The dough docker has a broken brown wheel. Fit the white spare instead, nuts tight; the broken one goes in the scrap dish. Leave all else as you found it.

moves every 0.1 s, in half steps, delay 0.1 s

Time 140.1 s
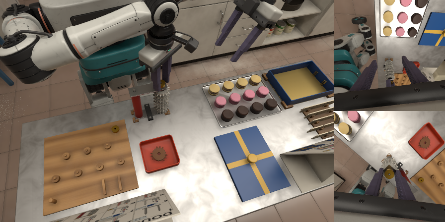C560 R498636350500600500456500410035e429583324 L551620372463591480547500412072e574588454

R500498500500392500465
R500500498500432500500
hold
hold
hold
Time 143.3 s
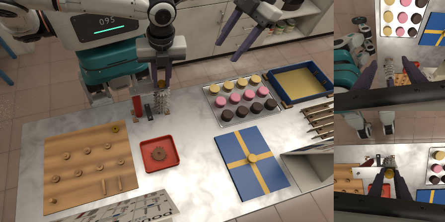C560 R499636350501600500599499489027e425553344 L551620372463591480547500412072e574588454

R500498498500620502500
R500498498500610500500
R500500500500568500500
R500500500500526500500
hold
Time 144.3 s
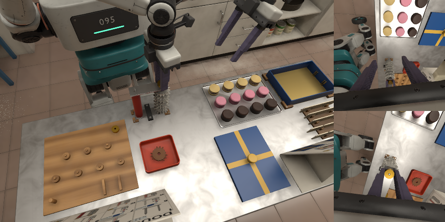C560 R499636350500600500538500407027e427547354 L551620372463591480547500412072e574588454

hold
R500500500500502500514
R500500500500502500513
hold
hold
hold
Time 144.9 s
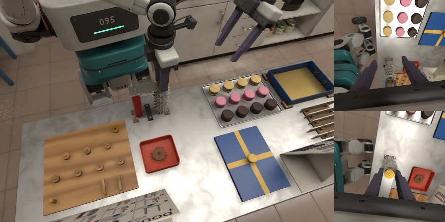C560 R499636350500600500535500406040e427547354 L551620372463591480547500412072e574588454

hold
R498498500
R498486500
R498472500500498500500
R492460496500486500500
R482458490500470500500
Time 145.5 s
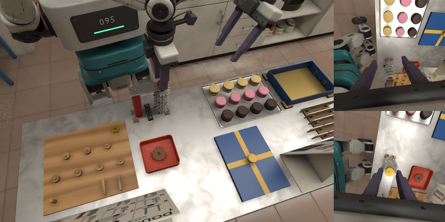C560 R498630349500600500539500408040e425546354 L551620372463591480547500412072e574589454

R466472480500442500500
R448492472500416500500e446500456
R440502466500404500500
R438504466500400500500
R438504468500398500500
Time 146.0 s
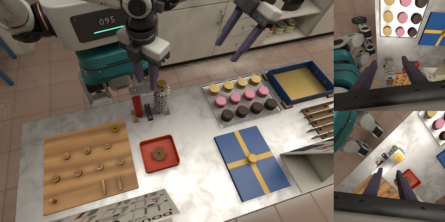C560 R484627342501600500592499460040e410547342 L551620372463591480547500412072e574589454

R438506468500398502500
R440506466500398502500
R442508468500398500500
R446516470500398500500e446536462
R452526474500398502500
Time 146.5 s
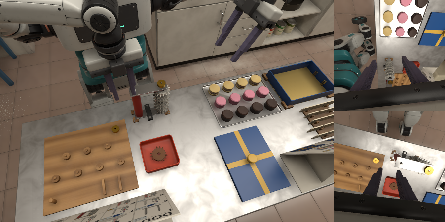C560 R468630332501600501584499554040e393557328 L551620372463591480547500412072e574589454

R462538480498398502500
R472548484500400500500
R478558488500400500500e482548470
R482564490500398500500e488548472
R484566492500398500500e490552472
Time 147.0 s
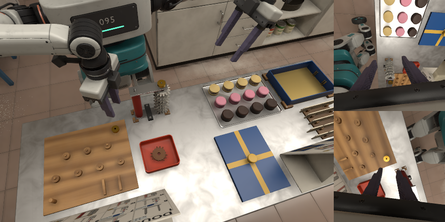C560 R460644328500600500503500600040e386570318 L551620372463591480547500412072e574588454

R486568492500398500500e492552476
R486568492500400500500e492550480
R488564494500406500500
R490548496500428500500
R492530496498452500500
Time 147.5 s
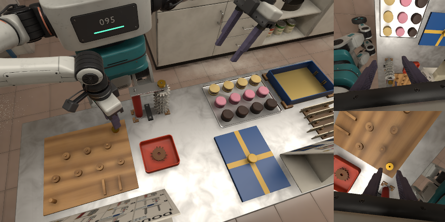C560 R457661326500600501426499567040e384583313 L551620372463591480547500412072e574589454

R498514498498476500500
R500504500
hold
hold
R500510500
R500522500502500498500
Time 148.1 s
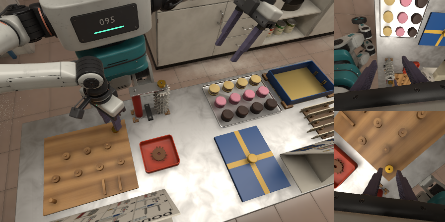C560 R456663326500600500419500559040e384585312 L551620372463591480547500412072e574589454

R500536502
R500544500500498500500
R500538500
R500524500
R500512500
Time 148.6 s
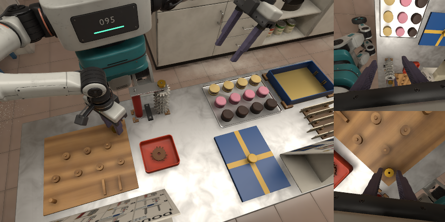C560 R456672326500600501418500558040e384590311 L551620372463591480547500412072e574589454

R500504500
hold
R500498500500500500477
R500500500
hold
hold
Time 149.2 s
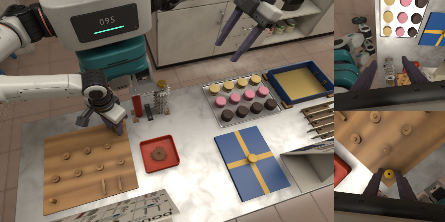C560 R456673326500600500418500558027e384590311 L551620372463591480547500412072e574589454

hold
hold
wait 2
R500488500
R500470500e498478506
R502444500498490500500
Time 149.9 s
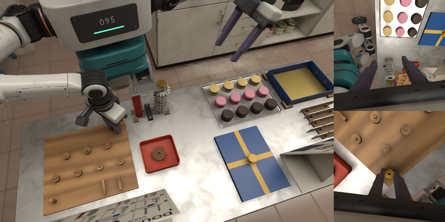C560 R456670326500600500418500558025e384588311 L551620372463591480547500412072e574589454

R504426504500476500500
R506422510500446500500
R510424514500416500500
R514428516500402502500
R514434518500400502500e520482504
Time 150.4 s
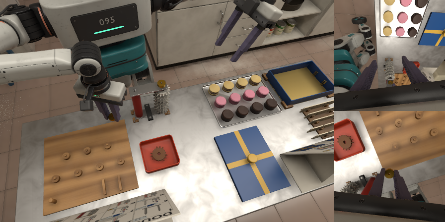C560 R459650329500600500400500502025e385582313 L551620372463591480547500412072e574589454

R512436518500400500500e518482506
R514434518500400500500e520486504
R516438518500400500500e526490502
R518446522500400502500e532492502
R522462530500400502500e540498502
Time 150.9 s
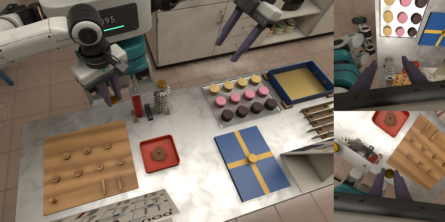C560 R463633334500600500440500420025e391578314 L551620372463591480547500412072e574588454

R526476536500404500500e546502502
R524490530500426500500e536504500
R518498522500452500500
R510502512500476498500
hold
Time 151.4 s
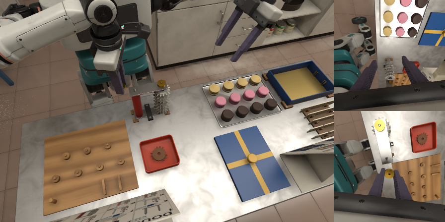C560 R468630341500600500496500400025e400579315 L551620372463591480547500412072e574588454

R500500500
hold
R502500500
R510500502
R520500506500500502500
R528502508
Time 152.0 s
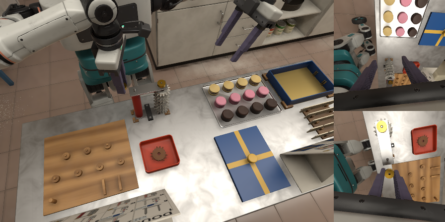C560 R469630342500600500496500400025e402579315 L551620372463591480547500412072e574588454

R532502508
R530506508
R524510506500500498500
R512514502
R502518500
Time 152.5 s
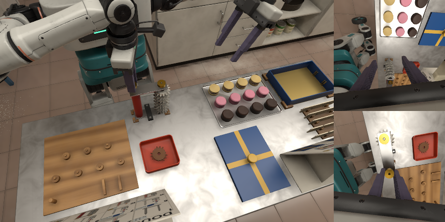C560 R477631344500600500496500400025e409579316 L551620372463591480547500412072e574588454

R500518500
R500514500
R500508500
hold
hold
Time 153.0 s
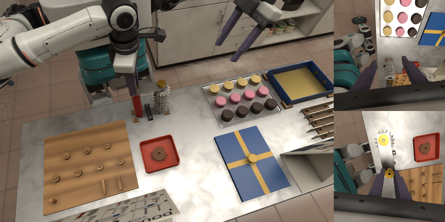C560 R477635344500600500496500400025e409581316 L551620372463591480547500412072e574588454

R500502500500548500500
R500502500500596500500e492472510
R500502500500612500500
R500502500500614500500
R500502500500614500500e494468514
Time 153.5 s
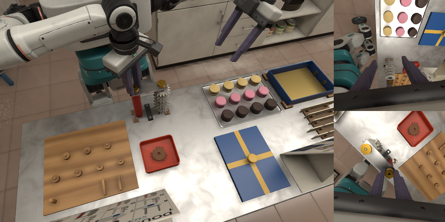C560 R477635344500600500426500432025e407575318 L551620372463591480547500412072e574589454

R500502500500614500500
R500502500500614500500
R500502500500612500500e496468518
R500502500500612500500
R500502500500614500500
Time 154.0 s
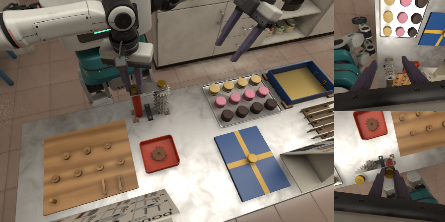C560 R477635344500600500406500533025e405566322 L551620372463591480547500412072e574589454

R500502500500614500500e496464524
R500502500500614500500
R500502500500614500500e498464528
R500504500502612500500
R500504500500612500500e500464532
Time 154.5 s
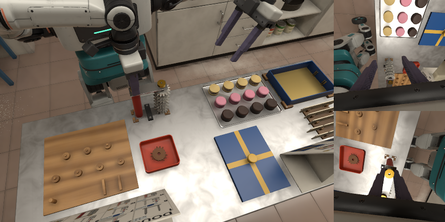C560 R477635344500600500485500599025e404557329 L551620372463591480547500412072e574589454

R500504500500614500500
R500504500500614500500
R500504500500614500500e506462542
R500504500500612500500
R500504500500612500500
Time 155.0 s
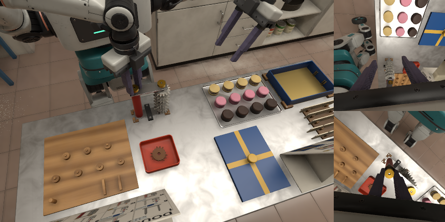C560 R477635344500600500580500560025e405547340 L551620372463591480547500412072e574588454

R500504500500614500500e512468552
R500504500500614500500e510476544
R500504500500612500500e506488524
R500504500500612500500e502498504
R500504500500614500500e502500500
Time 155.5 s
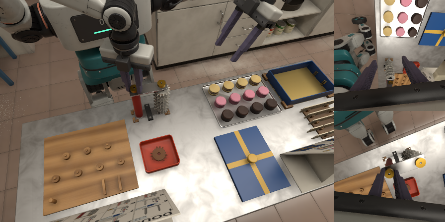C560 R477635344500600500590500457025e406542348 L551620372463591480547500412072e574589454

R500504500500606500514e504498506
R500504500500564500510
R500504500500522500500
hold
hold
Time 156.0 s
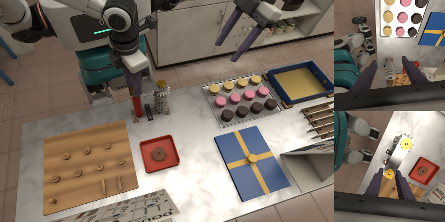C560 R477635343500600500557500418035e407541350 L551620372463591480547500412072e574589454

hold
R500498502500490500500
R500498500500450500500
R500500500500408500500
R500502500500390500500
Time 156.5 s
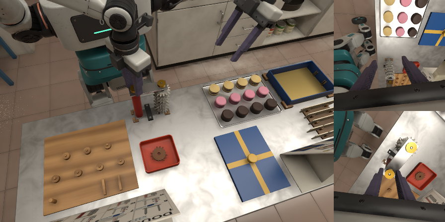C560 R477635344500600500583500445035e406544344 L551620372463591480547500412072e574589454

R500500500500386500500
R500500500500386500500
R500500500500386500500
R500500500500386500500
R500500500500386500500e498532468
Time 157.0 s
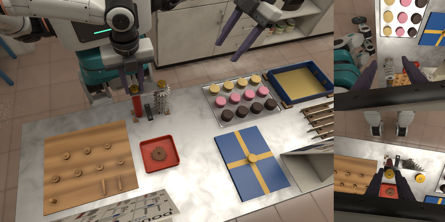C560 R477635344500600500588500548035e404554332 L551620372463591480547500412072e574589454

R500500500500386500500
R500500500500386500500
R500500500500386500500
R500500500500386500500e504532476
R500500502500386500500
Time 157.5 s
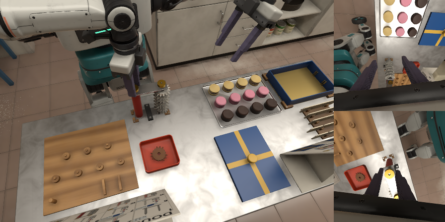C560 R477635344500600500498500600035e404564324 L551620372463591480547500412072e574588454

R500500502500386500500
R500502500500386500500
R500502500500386500500e508530486
R500500500500386502500
R500498500500386502500
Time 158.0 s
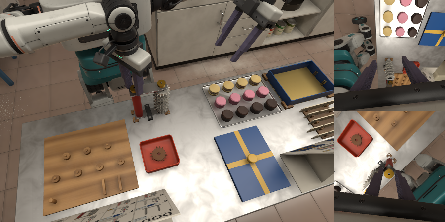C560 R477635344500600500410500544035e406573319 L551620372463591480547500412072e574589454

R500500500500386500500
R500502500500386500500e508526490
R500502500500386500500
R502500500500386500500
R500498500500386500500
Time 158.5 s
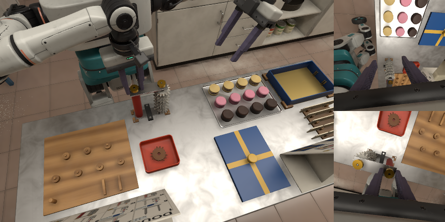C560 R477635344500600501419501441035e408581315 L551620372463591480547500412072e574589454

R498498500498394500483e502500500
R500500500498434500500e496482506
R500500500
hold
R500500500500500500500
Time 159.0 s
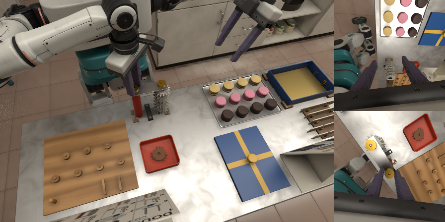C560 R477635344500600500458500409027e408581316 L551620372463591480547500412072e574589454

hold
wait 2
R500502500502548500500
R500502500502596500500
R500502500500612500500e492470510
R500502500500614500500
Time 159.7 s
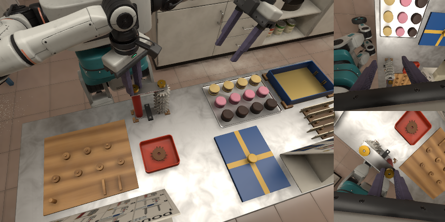C560 R477635344500600500422500437027e407577317 L551620372463591480547500412072e574588454

R500502500502614500500
R500502500502614500500e490468514
R500502500500614500500
R500502500500616500500
R500502500500616500500e494466520
